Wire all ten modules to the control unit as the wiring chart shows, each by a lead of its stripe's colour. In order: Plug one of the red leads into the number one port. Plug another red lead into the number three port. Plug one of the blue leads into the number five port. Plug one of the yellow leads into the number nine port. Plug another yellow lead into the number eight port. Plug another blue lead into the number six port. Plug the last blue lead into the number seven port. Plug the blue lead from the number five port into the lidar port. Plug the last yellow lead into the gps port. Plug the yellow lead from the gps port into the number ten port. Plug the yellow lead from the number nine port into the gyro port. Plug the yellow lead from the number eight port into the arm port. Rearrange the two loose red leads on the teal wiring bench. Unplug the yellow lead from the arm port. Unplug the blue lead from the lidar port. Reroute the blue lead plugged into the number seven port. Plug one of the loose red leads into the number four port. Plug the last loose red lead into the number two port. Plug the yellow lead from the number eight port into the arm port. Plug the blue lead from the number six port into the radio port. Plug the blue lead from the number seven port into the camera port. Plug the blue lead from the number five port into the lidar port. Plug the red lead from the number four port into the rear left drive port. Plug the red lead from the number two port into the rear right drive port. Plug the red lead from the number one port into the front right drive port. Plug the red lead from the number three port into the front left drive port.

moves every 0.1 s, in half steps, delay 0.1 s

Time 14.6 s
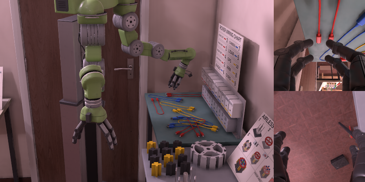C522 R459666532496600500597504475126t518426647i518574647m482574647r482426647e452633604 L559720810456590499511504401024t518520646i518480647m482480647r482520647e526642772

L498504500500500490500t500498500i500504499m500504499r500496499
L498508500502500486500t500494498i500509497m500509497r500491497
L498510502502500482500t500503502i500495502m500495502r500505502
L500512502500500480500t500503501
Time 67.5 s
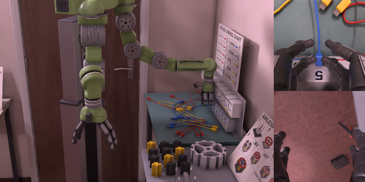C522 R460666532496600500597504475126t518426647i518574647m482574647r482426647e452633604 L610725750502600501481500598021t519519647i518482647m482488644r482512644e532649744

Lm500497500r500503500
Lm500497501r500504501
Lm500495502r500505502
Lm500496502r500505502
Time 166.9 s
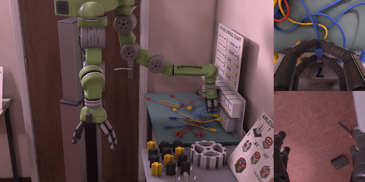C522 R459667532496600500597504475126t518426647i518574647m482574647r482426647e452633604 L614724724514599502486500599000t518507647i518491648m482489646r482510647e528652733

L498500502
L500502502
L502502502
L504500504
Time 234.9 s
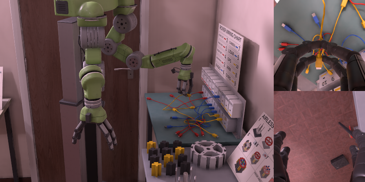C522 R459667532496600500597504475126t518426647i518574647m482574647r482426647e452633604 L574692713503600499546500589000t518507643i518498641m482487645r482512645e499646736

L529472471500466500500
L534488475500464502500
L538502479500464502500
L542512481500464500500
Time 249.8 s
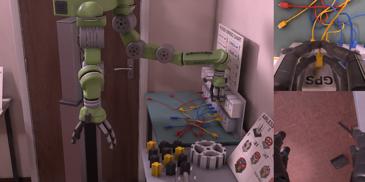C522 R459666532496600500597503475126t518426647i518574647m482574647r482426647e452632604 L613699703500600501480499598000t518507643i518498641m482488645r482513645e541634723

L506498504
L504498502
L500498502
L498498504
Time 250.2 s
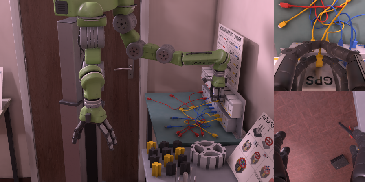C522 R459667532496600500597504475126t518426647i518574647m482574647r482426647e452632604 L613699703501600501480499598000t518507643i518498641m482488645r482513645e540634723

L498498504
L496498502
hold
hold
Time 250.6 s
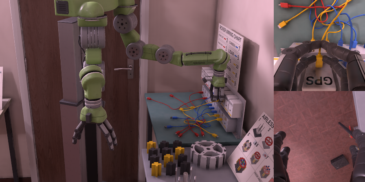C522 R460667532496600500597504475126t518426647i518574647m482574647r482426647e452632604 L613699703501600501480499598000t518507643i518498641m482488645r482513645e539634723

hold
hold
L496498502
L494498502
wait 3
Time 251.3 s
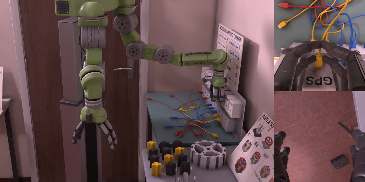C522 R460667532496600500597504475126t518426647i518574647m482574647r482426647e452632604 L613699703501600501480499598000t518507643i518498641m482488645r482513645e539635723

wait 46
Lt500485492i500520488m500533481r500466480
Lt500497499i500503499m500515494r500484493
Lt500509503i500487505m500498501r500502500
Lt500511503i500483505m500494501r500506501
Lt500509503m500494501r500506501
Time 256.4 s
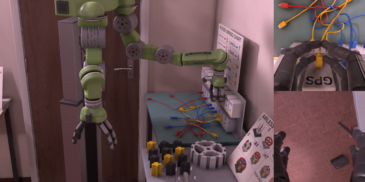C522 R459667532496600500597504475126t518426647i518574647m482574647r482426647e452632604 L613699703501600501480499598008t518514645i518490645m482485646r482516646e539635723

Li500492502m500494501r500505501
Lm500498500r500502500
hold
Lm500501500r500499500
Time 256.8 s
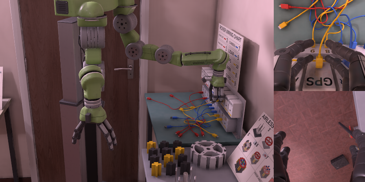C522 R459667532496600500597504475126t518426647i518574647m482574647r482426647e452632604 L612699703501600501480499598021t518519647i518482646m482481647r482519647e539635723

hold
hold
L496494504
L496490502
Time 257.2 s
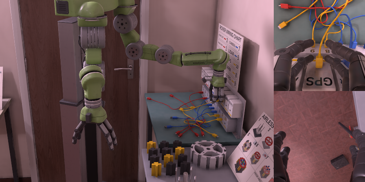C522 R459667532496600500597504475126t518426647i518574647m482574647r482426647e452632604 L612699703501600501480499598021t518519647i518482646m482481647r482519647e538635723

L492484502
L480474502
L464464505
L453464531e458510519
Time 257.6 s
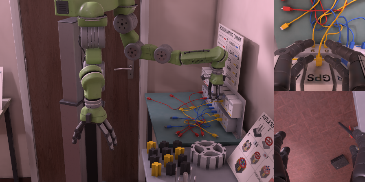C522 R460667532496600500597504475126t518426647i518574647m482574647r482426647e452632604 L609693703501600501480499598021t518519647i518482646m482481647r482519647e535634724

L445472563498502500500
L448486587498504498500
L456496597500504498500
L464504599500504500500
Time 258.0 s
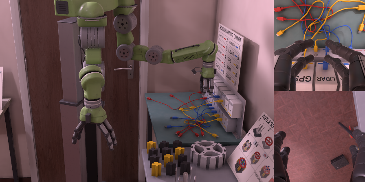C522 R459666532496600500597504475126t518426647i518574647m482574647r482426647e452632604 L598690719504600500482501598021t518519647i518482646m482481647r482519647e523639732

L466510599
L468518599
L470524599
L470528599
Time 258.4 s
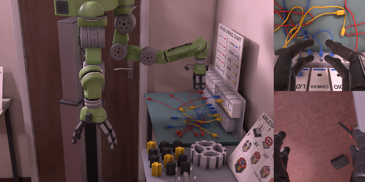C522 R459667532496600500597504475126t518426647i518574647m482574647r482426647e452632604 L593692736504600499483501599021t518519647i518482646m482481647r482519647e516642738

L472532595
L474546583
L477566566
L481582544
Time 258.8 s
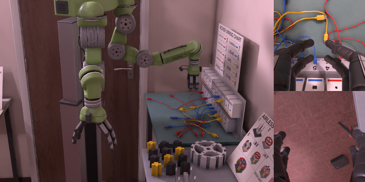C522 R459666532496600500597504475126t518426647i518574647m482574647r482426647e452632604 L586703756503600499483501599021t518519647i518482646m482481647r482519647e509649745

L488586522
L494580508
L496566504
L496552504
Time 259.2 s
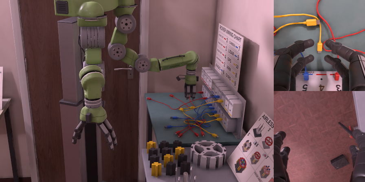C522 R460666532496600500597504475126t518426647i518574647m482574647r482426647e452633604 L585720759503600500483501599021t518519647i518482646m482481647r482519647e507656745

L496540502
L498530502
L498524502
L498516502
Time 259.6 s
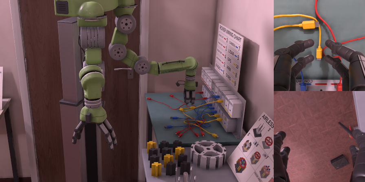C522 R459666532496600500597504475126t518426647i518574647m482574647r482426647e452633604 L585727759503600500483500599021t518519647i518482646m482481647r482519647e506658745

L500510502
hold
hold
hold
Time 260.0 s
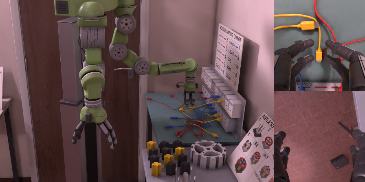C522 R459666532496600500597504475126t518426647i518574647m482574647r482426647e452633604 L585728759503600500483500599021t518519647i518482646m482481647r482519647e506659745

hold
hold
L500500500
hold
L500500502
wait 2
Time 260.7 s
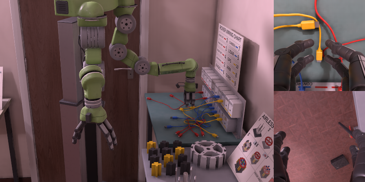C522 R459666532496600500597504475126t518426647i518574647m482574647r482426647e452633604 L585729759503600500483500599021t518519647i518482646m482481647r482519647e506659745

L500500502
L500504502500502500500
L500508502
L500510502
L500514502
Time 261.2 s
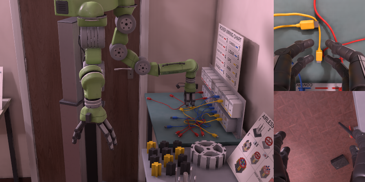C522 R459666532496600500597504475126t518426647i518574647m482574647r482426647e452633604 L585730759503600500484500599021t518519647i518482646m482481647r482519647e507659745

L500518502
L500516502
L500514502
L498510502
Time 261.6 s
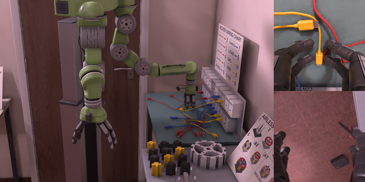C522 R459666532496600500597504475126t518426647i518574647m482574647r482426647e452633604 L586734759503600500484500599021t518519647i518482646m482481647r482519647e507660745

L498508502
hold
L498504500
hold
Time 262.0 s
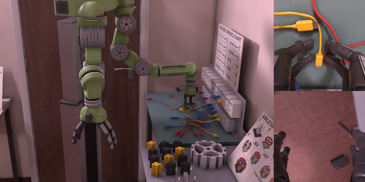C522 R459667532496600500597504475126t518426647i518574647m482574647r482426647e452633604 L586734759503600500484500599020t518518647i518482646m482481647r482519647e507660745

hold
hold
L496502502500506500500t500495500i500504500m500505500r500495500
L496502504500512500500
Lt500494500i500505500m500505500r500495500
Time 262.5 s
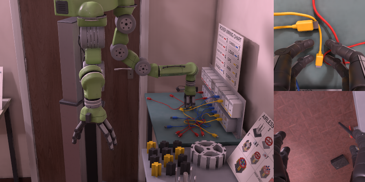C522 R459667532496600500597504475126t518426647i518574647m482574647r482426647e452633604 L586734759503600501485500599020t518518647i518482646m482482647r482518647e507660745

L496502502498504500500t500494500i500505500m500505500r500494500
Lt500495500i500505500m500501500
Lt500494500i500505500r500498499
L498500500t500494500i500505500m500500499
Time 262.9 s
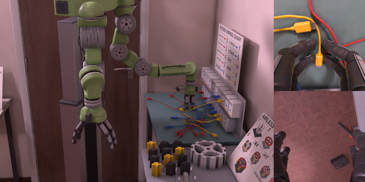C522 R459666532496600500597504475126t518426647i518574647m482574647r482426647e452633604 L586734760503600500490500599006t519510647i518488647m482485647r482515648e507660745

L498496500t500495500i500505500
L498488500t500494499i500505500
L498484502i500506500
L500484502t500495499i500507499
